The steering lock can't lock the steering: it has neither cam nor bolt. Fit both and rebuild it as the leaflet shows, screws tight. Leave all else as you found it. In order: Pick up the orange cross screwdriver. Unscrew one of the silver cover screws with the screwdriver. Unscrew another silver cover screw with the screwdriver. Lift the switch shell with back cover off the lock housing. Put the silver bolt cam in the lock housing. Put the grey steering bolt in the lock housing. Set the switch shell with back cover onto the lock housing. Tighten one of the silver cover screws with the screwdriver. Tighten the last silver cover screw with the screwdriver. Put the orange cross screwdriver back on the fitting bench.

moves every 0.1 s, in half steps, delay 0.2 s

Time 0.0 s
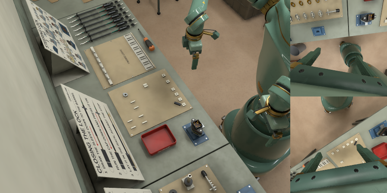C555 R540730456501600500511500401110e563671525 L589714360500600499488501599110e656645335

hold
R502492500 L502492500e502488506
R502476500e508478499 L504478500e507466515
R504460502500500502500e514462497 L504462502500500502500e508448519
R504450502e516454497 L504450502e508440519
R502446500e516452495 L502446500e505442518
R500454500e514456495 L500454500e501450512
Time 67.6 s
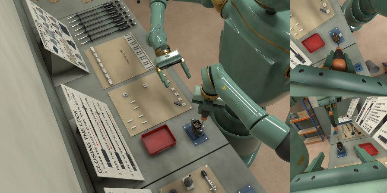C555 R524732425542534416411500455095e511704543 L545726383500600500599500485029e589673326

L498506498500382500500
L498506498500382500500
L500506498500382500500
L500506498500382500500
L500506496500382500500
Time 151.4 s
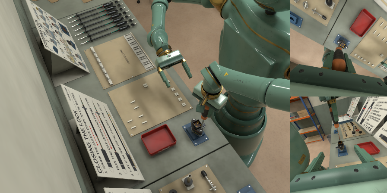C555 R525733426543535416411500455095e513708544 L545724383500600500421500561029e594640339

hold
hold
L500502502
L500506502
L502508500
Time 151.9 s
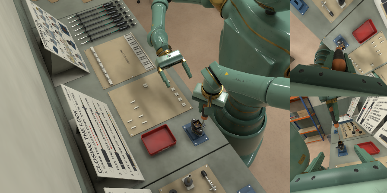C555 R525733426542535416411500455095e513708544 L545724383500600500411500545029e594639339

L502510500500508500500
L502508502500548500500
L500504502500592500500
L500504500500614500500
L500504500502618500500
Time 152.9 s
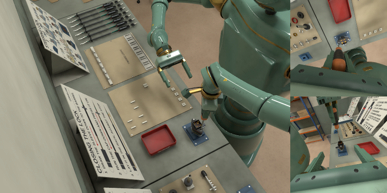C555 R525733426542535416411500455095e513708544 L545725383500600499522501598029e591653331

L502504502502616500500
L502504502502618502500
L502504502502618500500
L502504502502616500500
L502504502502618500500e493552493
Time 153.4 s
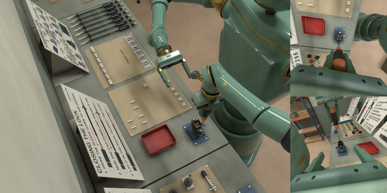C555 R525733426542535416411500455095e513708544 L545725383500600499597500526029e590664328

L502504502502618500500
L502504502502618500500
L502504502502618500500
L502504502502618500500
L502504502502618500500
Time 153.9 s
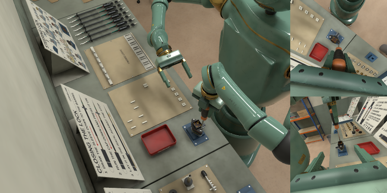C555 R525733426542535416411500455095e513708544 L545725383500600499568499426029e588676326

L502504502502618500500e494556502
L502504502502616500500
L502502502502610500500
L502494502504570500500
L502486502504518500500
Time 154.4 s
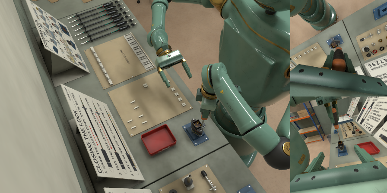C555 R525733426542535416411500455095e513708544 L545725383500600499467499406029e586687327

L502488502502456500500
L500494502500410500500
L500498500500390500500
L500498500500386500500e506462498
L500498500500384498500
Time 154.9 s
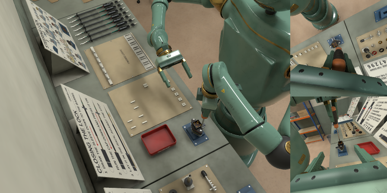C555 R525733426542535416411500455095e513708544 L545724383500600500491500400029e586685326

L500498500500384498500
L500498500500384500500
L500498500500384500500
L500498500500384498500
L500498500500384498500
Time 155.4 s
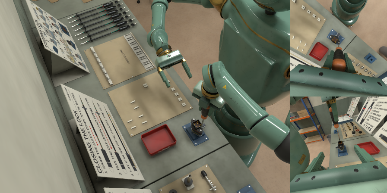C555 R525733426542535416411500455095e513708544 L545724383500600500584500446029e589674326

L500498500500386500500
L500498500500386500500
L500498498500384498500
L500498498500384498500
L502498500500384500500
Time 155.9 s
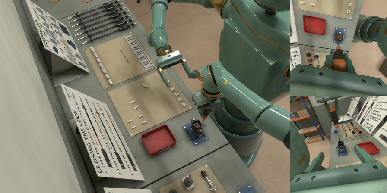C555 R525733426543535416411500455095e513708544 L545724383500600500587500550029e590662328

L502498500500384500500
L502498498500384500500
L500498498500384500500
L502498500500386500500
L502498500500386498500
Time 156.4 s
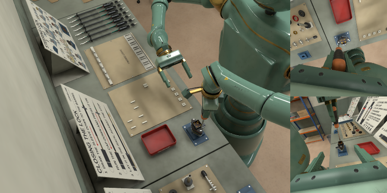C555 R525733426543535416411500455095e513708544 L545724383500600500496500600029e592650332

L502498500500384500500
L502498500500392500500e504470522
L502498500500432500500
hold
hold
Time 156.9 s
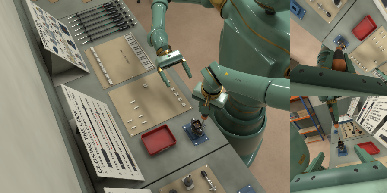C555 R525733426542535416411500455095e513708544 L545724383500600500413500549029e594639339

hold
L502502500500500500500
L502506500
L500510500
L500510500500508500500
L500508500500548500500
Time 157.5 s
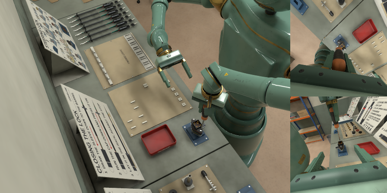C555 R525733426542535416411500455095e513708544 L545724383500600500411500545029e594639339

L500506502500592500500
L500506500500612500500
L500506500500616500500
L500504502502618502500
L500504502502618502500
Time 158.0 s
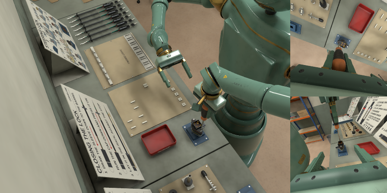C555 R525733426542535416411500455095e513708544 L545725383500600499448501586029e592646335

L500506502500616500500
L500504502500616500500
L500504502502618500500
L500504500502618500500
L502504502502618502500
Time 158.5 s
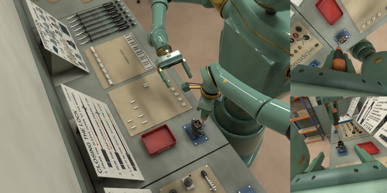C555 R525733426542535416411500455095e513708544 L545725383500600499551501586029e590657330

L502504502502618502500
L502504502502618500500
L500504502502618500500
L502504502502616500500
L502504502502616502500
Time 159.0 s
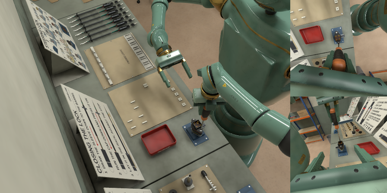C555 R525733426542535416411500455095e513708544 L545725383500600499600500494029e589669327

L502504502502618502500
L502504502502618500500e494554498
L502504502502618500500
L502504502502618500500
L502504502502618500500
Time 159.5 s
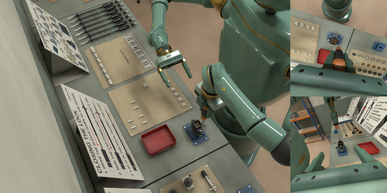C555 R525733426542535416411500455095e513708544 L545726383500600499541499409029e587680326

L502502502504610500500
L502494500504570500500
L502486502502518500500
L500488502500456500500e502482498
L500494502500410500500
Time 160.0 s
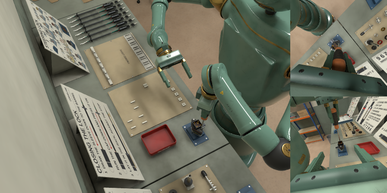C555 R525733426543535416411500455095e513708544 L545725383500600500450500413029e586689327

L500498500500388500500
L500498500500384500500
L500498500500386500500
L500498502500384500500
L500498500500384500500
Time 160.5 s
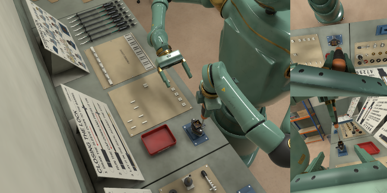C555 R525733426543535416411500455095e513708544 L545724383500600500524500403029e587680326

L500498500500384498500
L500498500500386498500
L500498500500386500500e504468506
L500498500500384500500
L500500498500384500500
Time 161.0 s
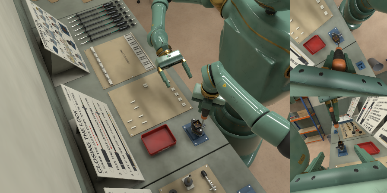C555 R525733426543535416411500455095e513708544 L545724383500600500597500476029e589668327

L500498498500384500500
L502498500500384500500
L502498500500386498500
L502498500500386498500
L502498500500384500500
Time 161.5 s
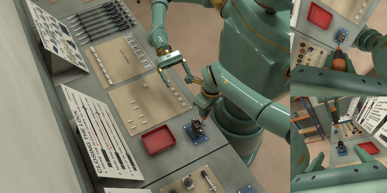C555 R525733426542535416411500455095e513708544 L545724383500600500566500575029e591658329

L502498498500384500500
L502498498500384500500
L502498498500384500500
L502498500500384500500
L502498500500392500500e504468524
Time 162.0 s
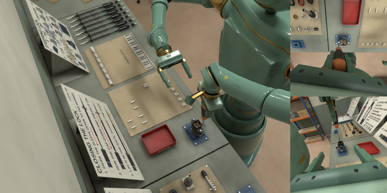C555 R525733426543535416411500455095e513708544 L545724383500600500464500593029e593646335

L500498500500432500500e501488510
hold
hold
hold
L502502502
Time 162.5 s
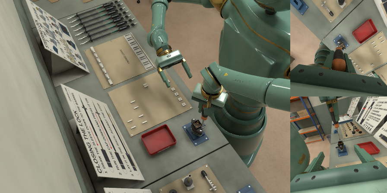C555 R525733426543535416411500455095e513708544 L545724383500600500411500545029e594640339

L502506502498500500500
L502508502
L502510502500508500500
L502508500500550500500
L500506500500592500500
